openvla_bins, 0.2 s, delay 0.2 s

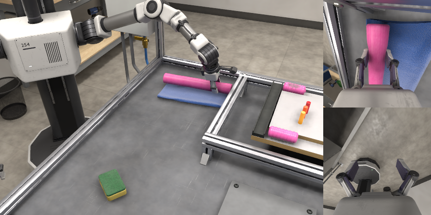R -622 264 1098, 4 80 61, -95 21 -22, 96. L 251 -99 1413, 29 54 79, -31 83 -46, 42. Camera 824, -4 -80 -60

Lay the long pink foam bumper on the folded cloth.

128 128 128 128 128 128 255 128 128 128 128 128 128 153
